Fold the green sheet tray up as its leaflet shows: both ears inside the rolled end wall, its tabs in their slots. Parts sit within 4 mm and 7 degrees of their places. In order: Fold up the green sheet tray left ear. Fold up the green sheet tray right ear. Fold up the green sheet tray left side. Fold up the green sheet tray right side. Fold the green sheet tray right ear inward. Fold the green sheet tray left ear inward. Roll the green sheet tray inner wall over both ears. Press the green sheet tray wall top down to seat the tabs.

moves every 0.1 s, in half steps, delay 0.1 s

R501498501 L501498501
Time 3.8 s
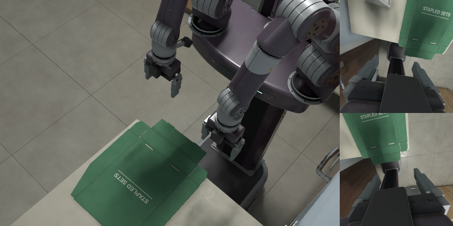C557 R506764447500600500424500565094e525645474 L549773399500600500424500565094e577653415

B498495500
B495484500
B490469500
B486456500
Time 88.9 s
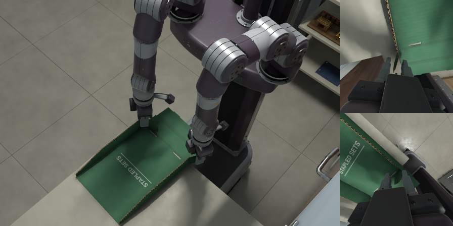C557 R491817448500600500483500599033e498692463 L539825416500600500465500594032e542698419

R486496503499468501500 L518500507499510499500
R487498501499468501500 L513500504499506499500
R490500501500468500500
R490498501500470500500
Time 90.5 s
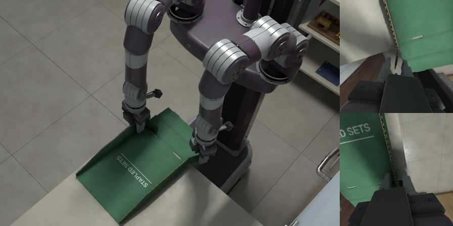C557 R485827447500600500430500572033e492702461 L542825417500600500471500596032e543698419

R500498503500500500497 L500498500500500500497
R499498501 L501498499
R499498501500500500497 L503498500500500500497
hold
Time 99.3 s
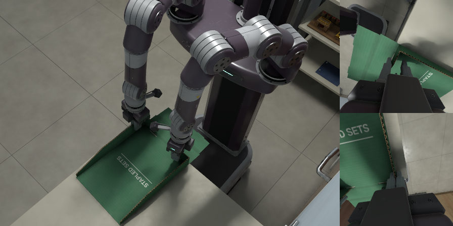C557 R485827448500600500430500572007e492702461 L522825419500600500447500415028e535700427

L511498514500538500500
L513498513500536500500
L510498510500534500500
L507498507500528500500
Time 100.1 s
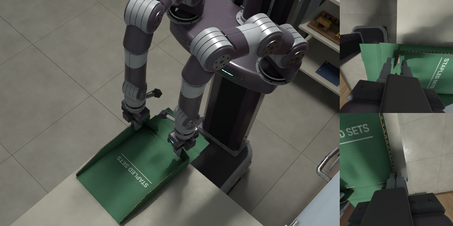C557 R485827448500600500430500572007e492702461 L525825422500600500420500440028e535699429

hold
L500480500
L499462499
L494456497
L492466494
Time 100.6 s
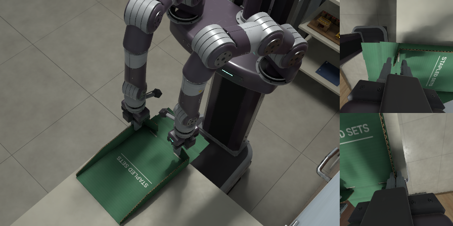C557 R485827448500600500430500572007e492702461 L524820422500600500420500440028e538693430

L486480491
L479494487500498500500
R499500499 L469500483500496500500
R494500494 L460500477500496500500
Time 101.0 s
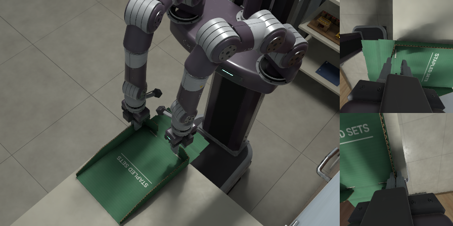C557 R485827448500600500430500572007e492702461 L520817420500600500421500439028e538693430

R493500490500498500500 L451500473500494500500
R490500487 L442500470500492500500
R487500484499496501500 L436500467499492501500
R486500483 L434500465499490501500
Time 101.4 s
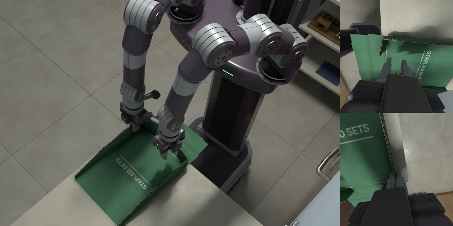C557 R483827446501600500430500571007e491702461 L511817415501600501423501436028e536696429

R484498482499496501500 L435502466499492501500
R486498483 L436504467499492501500
R486500483499498501500 L441506472499492501500
R489500486500498500500 L443508474500494503500
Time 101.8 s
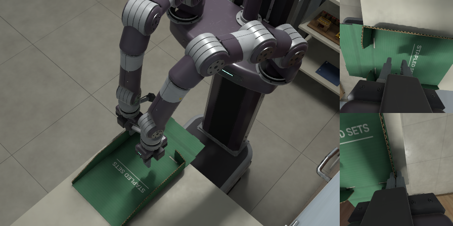C557 R480827442500600500428500569007e490703461 L497818407501600500428501431028e532703427

R492500489 L445514476500496503500
R496500493499498501500 L445522476499496501500
R497500494 L448526479499494501500
L455530483
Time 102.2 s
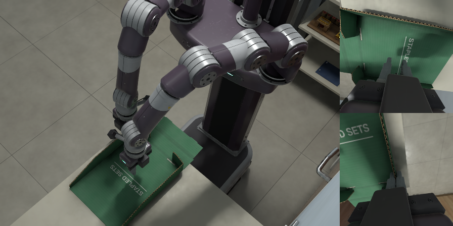C557 R478827439501600500427500568007e489704460 L485821402501600500430501428028e528715426

L470530490
L484532496499498501500
L493534499
L500534500
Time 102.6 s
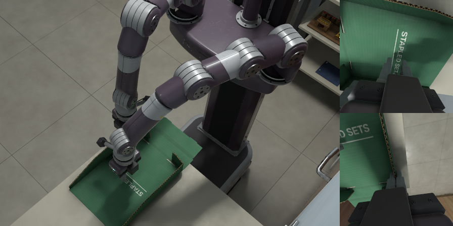C557 R478827439500600500427500568007e489704460 L478828399501600500433501426028e526730425

L503522500
hold
hold
hold
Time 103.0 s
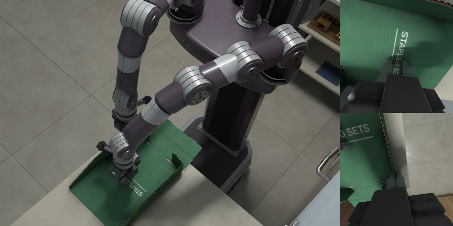C557 R478827439500600500427500568007e489704460 L478832399500600500433500426028e526733425

hold
R501500501501500501540 L501498501500500500540
R501500501501500501540 L501498501500500500540
R501500501500500500529 L501498501500500500540
L503498503500500500526
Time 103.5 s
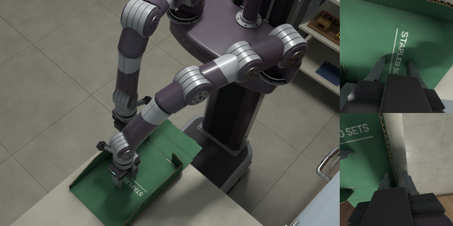C557 R478827439500600500427500568047e489704460 L478832399500600500432500426071e526733425

hold
hold
hold
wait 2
L501502501
